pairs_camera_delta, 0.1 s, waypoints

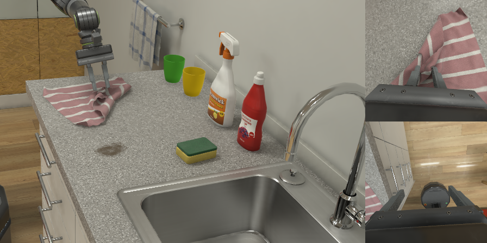R -563 -97 1366, -10 88 46, -91 11 -40, 110. L -257 -114 1666, 19 97 13, -95 22 -24, 30. Camera 1643, 9 -88 -46

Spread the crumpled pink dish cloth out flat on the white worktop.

R: position x=+0 y=+0 z=+1 rotation rx=+0.0 ry=+0.0 rz=-0.1 | L: position x=+4 y=-10 z=-6 rotation rx=+0.3 ry=+0.6 rz=-0.9
